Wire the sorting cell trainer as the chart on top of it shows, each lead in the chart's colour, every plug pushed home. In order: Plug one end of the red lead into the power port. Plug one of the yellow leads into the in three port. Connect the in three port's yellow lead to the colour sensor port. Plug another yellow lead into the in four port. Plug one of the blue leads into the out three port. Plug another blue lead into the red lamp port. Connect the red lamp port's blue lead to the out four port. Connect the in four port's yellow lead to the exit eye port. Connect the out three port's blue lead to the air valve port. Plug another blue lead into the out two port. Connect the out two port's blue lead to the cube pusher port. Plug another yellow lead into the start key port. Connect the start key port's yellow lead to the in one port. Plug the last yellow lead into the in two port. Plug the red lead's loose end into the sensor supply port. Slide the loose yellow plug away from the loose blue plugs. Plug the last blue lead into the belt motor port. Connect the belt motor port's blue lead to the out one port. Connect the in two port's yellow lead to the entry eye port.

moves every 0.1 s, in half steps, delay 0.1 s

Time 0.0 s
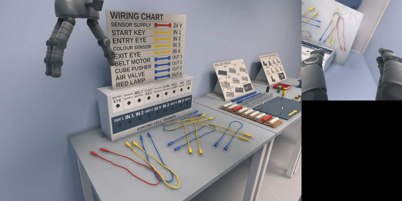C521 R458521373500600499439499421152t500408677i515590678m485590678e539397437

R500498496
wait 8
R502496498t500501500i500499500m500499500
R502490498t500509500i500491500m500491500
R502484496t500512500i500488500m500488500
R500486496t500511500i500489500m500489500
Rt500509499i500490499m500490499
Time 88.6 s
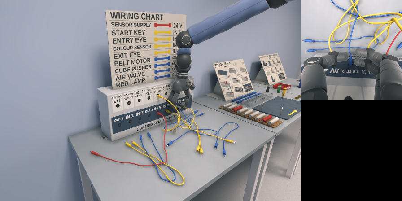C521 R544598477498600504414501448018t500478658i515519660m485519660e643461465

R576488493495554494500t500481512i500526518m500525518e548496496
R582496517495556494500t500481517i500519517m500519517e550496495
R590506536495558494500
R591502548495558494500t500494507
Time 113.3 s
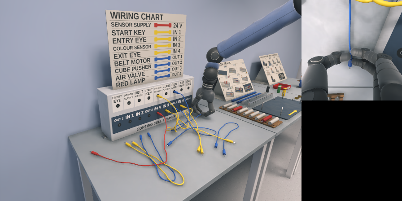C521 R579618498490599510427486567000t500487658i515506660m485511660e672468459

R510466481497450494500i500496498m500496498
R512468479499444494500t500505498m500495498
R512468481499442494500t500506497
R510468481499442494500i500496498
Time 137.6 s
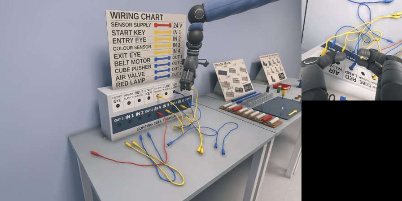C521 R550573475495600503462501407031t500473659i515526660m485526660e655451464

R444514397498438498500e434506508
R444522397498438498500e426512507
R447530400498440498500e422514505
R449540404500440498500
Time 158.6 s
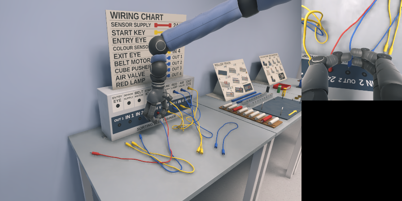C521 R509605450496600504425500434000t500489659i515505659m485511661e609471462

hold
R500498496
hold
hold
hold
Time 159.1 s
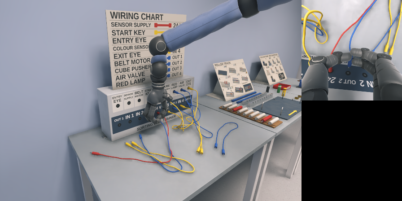C521 R509605450496600504425500434000t500489659i515505659m485511661e609471462

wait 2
R498496502
R496496504500498500500
R495494507
R493494507
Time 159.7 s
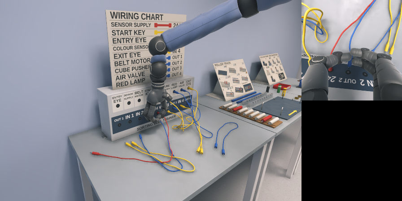C521 R509605451496600504425499434000t500489659i515505659m485511661e608471462

R493494507500498498500
R495496507
R495498507
R497502506
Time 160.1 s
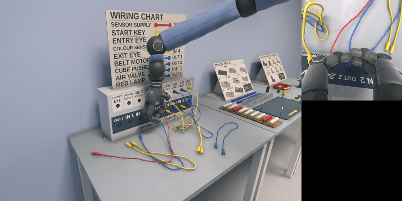C521 R507605453497600503426500433000t500489659i515505659m485511661e606471462

R496502504
R496498504
R494494505
R495494507
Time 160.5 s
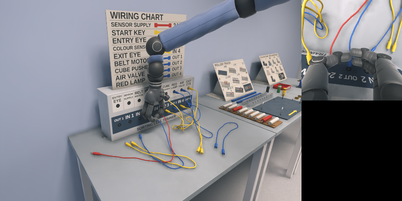C521 R506605454497600503426500433000t500489659i515505659m485511661e606471461

R495494509
R495494509
R496496504
hold
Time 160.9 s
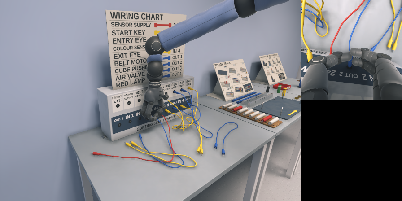C521 R506605456497600503426500433000t500489659i515505659m485511661e605471461

hold
R496496504t500513492i500493496m500486493
Rt500517488i500489493m500482490
R493494507t500518488
R491494511t500518487i500488492
R489494513m500481489
R489496513
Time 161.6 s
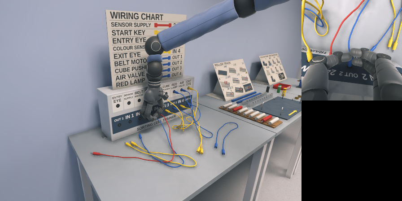C521 R505605457497600503426500433000t500489659i515504659m485511661e604471461

hold
hold
R493496509i500489493m500481490
R495496507t500512491i500494496m500487493
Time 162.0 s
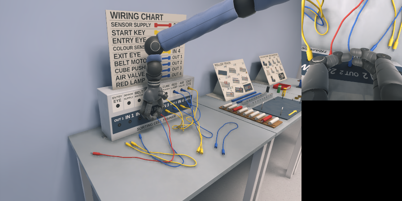C521 R505605457497600503426500433000t500489659i515504659m485511661e604471461

R496496504t500501497i500505500m500498497
R498494500t500493500i500512501m500505499
R498492498t500491500i500513501m500506499
R495488494t500491501i500512502m500507500
R489480489t500493501i500505501m500504500e490490499
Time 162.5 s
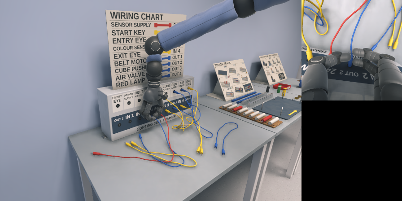C521 R505605457497600503426500433009t500483658i515515660m485515660e604471461

R484472479t500494500i500503500m500503500e482488498
R476464462500502500500t500490500i500508500m500509500e482486498
R475464444500508500500t500493500
R473480426496518502500
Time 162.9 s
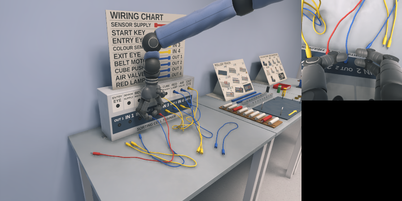C521 R501600451496600504425500434025t500474659i515522660m485522660e601468461

R470502418494528503500
R471530426492538505500
R467546445491546507500
R472552474491544509500e495548488
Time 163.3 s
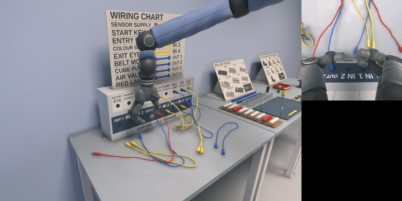C521 R495602436495600500412495453032t500472659i515526660m485527660e596476458

R475546494493536509500
R484532503497522506500
R494518505498512504500
R496506502
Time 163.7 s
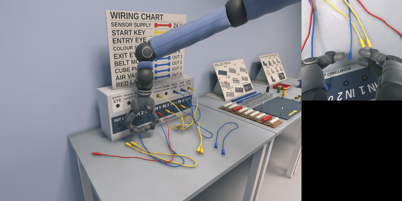C521 R490611435490599497404490474032t500472659i515526660m485527660e596482457

hold
R500500498500500500500
R502498500
hold
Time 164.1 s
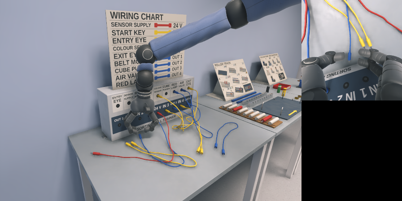C521 R489612435490599497404489475032t500472659i515526660m485527660e596482457

hold
hold
R500504498500502500500t500507500i500495500m500495500
R500512500
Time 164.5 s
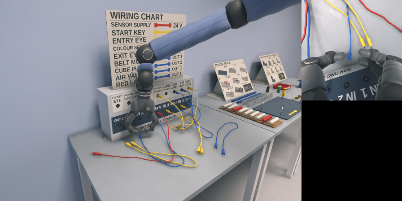C521 R490613436490599497404489476031t500473659i515526660m485526660e596482457

R500524502502502500500i500495500m500495500
R500528502502502500500t500503500i500495500m500495500
R500530502t500502500i500496500m500495500
R500526502500502500500t500502500
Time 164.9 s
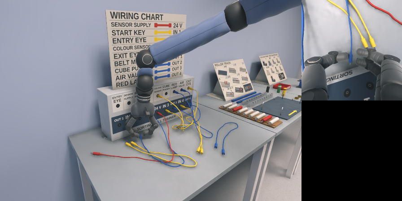C521 R490619437490599498403490477018t500479659i515519660m485520660e595486455

R500522498t500499499m500499499
R500516496t500502498i500497499m500498499
R500510498t500500499i500499500m500499500
R500506498t500503499i500498499m500498500
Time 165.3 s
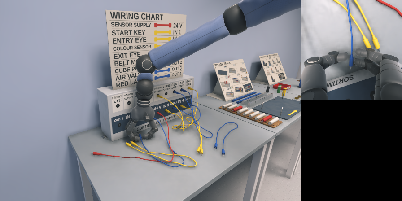C521 R490623437490599498403490478014t500480658i515517660m485517659e594488454

Rt500504499i500496499m500496499
Rt500500501i500499500m500500501
Rt500502502i500497501m500497501
R502498498t500503502i500496501m500496501
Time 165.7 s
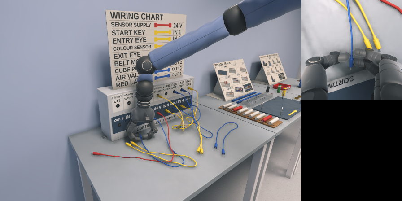C521 R489624437490599498403490478010t500483657i515515660m485516660e594489454

Rm500495500
Rt500504501i500495500m500495500
Rt500499501i500495500m500499500
Rt500500499i500499499m500498499
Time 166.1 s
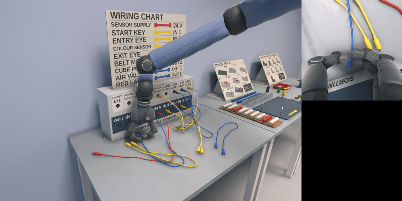C521 R490624437490599498403490478002t500486658i515510661m485512661e594489454

Rt500504498i500497498m500495498
Rt500506497i500496497m500494497
hold
hold
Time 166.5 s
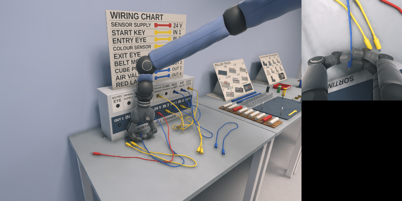C521 R490624437490599498403490478000t500487657i515508659m485511660e594489454

hold
Rt500502499i500499499m500496498
Rt500502500m500497499
Ri500499500
hold
Rt500503499i500498499m500496498
Rt500504498i500497498m500495497
Rt500505497i500496497m500494497
R500494498t500509495i500493496m500491495
